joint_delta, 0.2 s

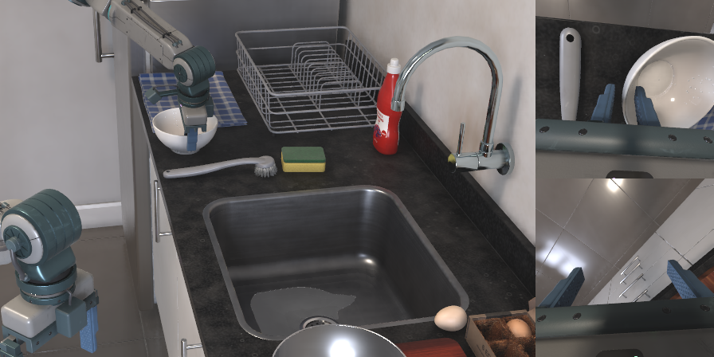R joints 48 0 68 0 -116 0, 724 -239 1085, 0 0 -100, 0 100 0, 110. L joints -21 64 102 51 -88 58, 327 598 935, -20 19 -96, -68 68 28, 26. Torso joints 918. Camera 1368 -842 1847, -44 75 -49, 85 52 4

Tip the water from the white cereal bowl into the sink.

L500501500502500500511
